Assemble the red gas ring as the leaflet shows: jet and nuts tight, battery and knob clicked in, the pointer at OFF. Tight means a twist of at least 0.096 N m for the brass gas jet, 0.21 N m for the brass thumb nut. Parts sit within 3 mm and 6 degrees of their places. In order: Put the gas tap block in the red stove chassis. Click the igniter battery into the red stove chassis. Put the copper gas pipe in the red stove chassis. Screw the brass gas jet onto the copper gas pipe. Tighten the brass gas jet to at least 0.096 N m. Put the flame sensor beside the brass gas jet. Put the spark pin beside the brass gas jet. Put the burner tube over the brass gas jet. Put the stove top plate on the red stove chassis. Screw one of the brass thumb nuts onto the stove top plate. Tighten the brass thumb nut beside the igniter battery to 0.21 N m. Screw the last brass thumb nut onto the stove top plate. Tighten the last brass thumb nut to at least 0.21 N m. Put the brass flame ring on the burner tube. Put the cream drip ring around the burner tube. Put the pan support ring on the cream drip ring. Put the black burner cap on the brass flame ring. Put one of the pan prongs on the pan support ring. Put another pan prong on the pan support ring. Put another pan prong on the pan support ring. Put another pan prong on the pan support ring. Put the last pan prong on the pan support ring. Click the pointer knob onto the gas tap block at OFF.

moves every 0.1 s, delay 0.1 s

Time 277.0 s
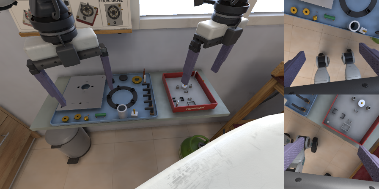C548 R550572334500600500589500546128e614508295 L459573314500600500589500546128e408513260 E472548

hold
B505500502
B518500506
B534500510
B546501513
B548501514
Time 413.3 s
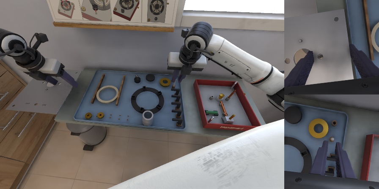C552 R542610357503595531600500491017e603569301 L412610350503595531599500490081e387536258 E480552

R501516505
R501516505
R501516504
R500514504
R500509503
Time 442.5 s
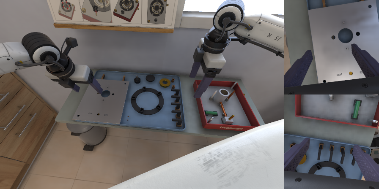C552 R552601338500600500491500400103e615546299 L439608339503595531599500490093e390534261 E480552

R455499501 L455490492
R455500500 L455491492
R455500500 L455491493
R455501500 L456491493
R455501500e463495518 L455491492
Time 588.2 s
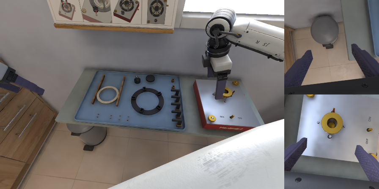C552 R575602340534594497491501400120e615546298 L388598330503595531599500490093e373531236 E480552

R453503502500500505500e476490523
R452503502500500505500e475490522
R452503502500500505500e474490521
R452503502501500505500
R453502502501500505500
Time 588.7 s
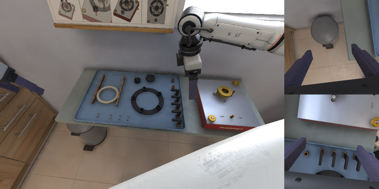C552 R547603341526597498491500400120e599540313 L388597330503595531599500490093e373531236 E480552

R453502502500500505500
R453503502500500505500
R452503502501500505500
R452503502501500506500
R453503502501500506500
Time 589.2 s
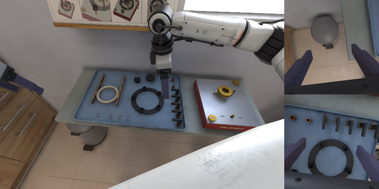C552 R523604342518598498490500400120e584542320 L388597330503595531599500490093e373531236 E480552

R452503502501499505500
R452502502501499505500
R452502502501500505500
R452502502501500505500
R452502502501500505500
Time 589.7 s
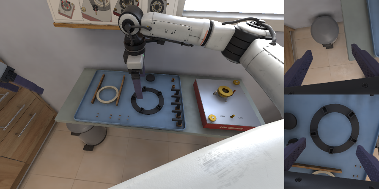C552 R497605343509600499491500400120e565544324 L388597330503595531599500490093e373531236 E480552

R452503503501500505500
R459506505500500504500
R465510507501500503500
R468513507501500502500
R468513506501500502500
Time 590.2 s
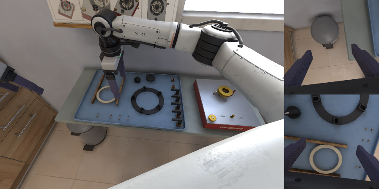C552 R472610346503600499490499400120e541545322 L388597330503595531599500490093e373531236 E480552

R468512506501500502500
R470512506501500502500
R479513505
R488514504
R492514504
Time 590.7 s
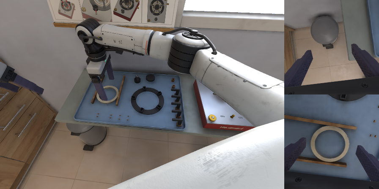C552 R459616349501600499490499400120e528547318 L388597330503595531599500490093e373531236 E480552

R493513503
R495508502
hold
R500500500
hold
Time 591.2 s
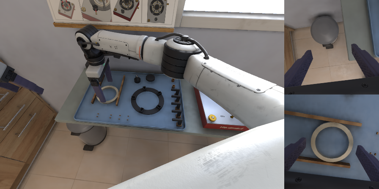C552 R457620349500600500490500400120e523549315 L388597330503595531599500490093e373531236 E480552

R500501500500500500506
R500505500
R500509499
R499511499
R499511500
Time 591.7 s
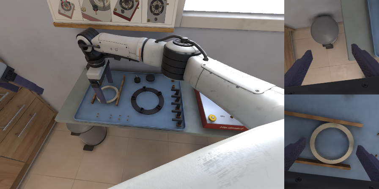C552 R457623349500600500490500400126e523550315 L388597330503595531599500490093e373531236 E480552

R500509500
R500506500
R500504500
R500504500
R500505500
